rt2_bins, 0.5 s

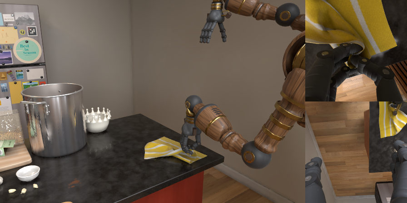R 666 15 1461, 0 0 -100, 0 100 0, 126, tips 0 -75 145, 23 74 147, 0 74 147, -23 74 147. L 531 286 963, 5 0 -100, -47 -88 -2, 0, tips 0 -1 140, 23 0 142, 0 -17 148, -23 1 142. Camera -248 1031 1514, 79 -54 -28, -56 -83 0

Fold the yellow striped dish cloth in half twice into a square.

0 128 128 128 128 128 128 0 128 128 128 128 128 128 128 128 128 128 128 128 130 111 124 130 128 87 255 128 128 128 128 128 128 128 128 128 128 128 128
